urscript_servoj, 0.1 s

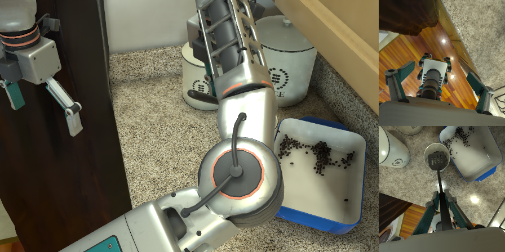R joints 125 36 -91 73 153 -136 -76, 637 -308 254, 13 -3 -99, -24 -97 0, 18. L joints 134 7 -90 90 -91 115 -133, 418 -31 233, 0 0 -100, 0 -100 0, 144. Torso joints 231. Camera 39 -581 766, 64 37 -67, 50 -86 0
servoj([2.1810, 0.6285, -1.5839, 1.2739, 2.6744, -2.3811, -1.3330]) # right
rq_move(224) # right
servoj([2.3401, 0.1166, -1.5743, 1.5708, -1.5801, 2.0073, -2.3284]) # left
rq_move(0) # left
set_torso([0.231])

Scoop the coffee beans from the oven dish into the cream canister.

servoj([2.1721, 0.7329, -1.5413, 1.5521, 2.5235, -2.2770, -1.2523]) # right
rq_move(255) # right
servoj([2.3403, 0.1164, -1.5739, 1.5714, -1.5801, 2.0073, -2.3274]) # left
